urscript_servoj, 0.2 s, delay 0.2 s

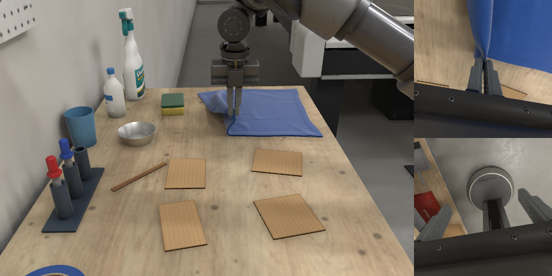R joints 157 -2 -123 109 -30 52 -150, 380 0 183, 0 0 -100, 0 -100 0, 110. L joints -18 125 2 89 -70 33 101, 403 638 70, 0 1 -100, 0 -100 -1, 5. Torso joints 610. Camera -437 686 445, 88 2 -47, 1 -100 -2
servoj([2.7485, -0.0367, -2.1552, 1.9056, -0.5164, 0.9160, -2.6111]) # right
rq_move(0) # right
servoj([-0.3130, 2.1769, 0.0265, 1.5603, -1.2260, 0.5680, 1.7684]) # left
rq_move(243) # left
set_torso([0.610])

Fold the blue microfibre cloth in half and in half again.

servoj([2.7382, -0.0333, -2.1397, 1.9031, -0.5408, 0.9134, -2.6183]) # right
servoj([-0.2669, 2.2287, 0.0251, 1.7115, -1.1708, 0.5796, 1.9301]) # left
rq_move(239) # left
